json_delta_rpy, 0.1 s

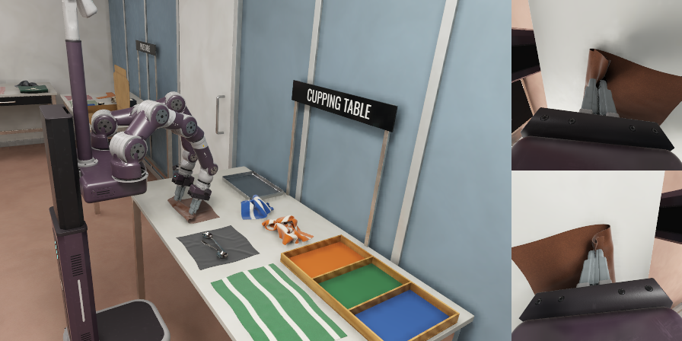R 373 -52 36, -37 0 -93, -93 1 37, 2. L 363 107 39, -33 -6 -94, 94 -1 -33, 6. Base. Camera -288 -1559 885, 52 78 -36, 84 -53 6

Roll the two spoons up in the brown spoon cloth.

{"right": {"position": {"x": 0.0, "y": 0.2, "z": -0.4}, "grip": 0.00}}
